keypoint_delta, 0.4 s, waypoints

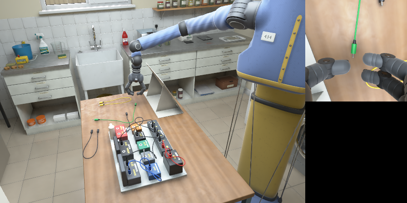R -158 784 1487, -11 99 -7, -99 -11 -2, 18, tips 0 -21 159, 15 19 160, -15 20 160. Base. Camera 871, -2 50 87, 100 3 0

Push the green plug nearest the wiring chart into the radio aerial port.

R496508514516499503507502502t500499500i500500500m500500500 B500500500
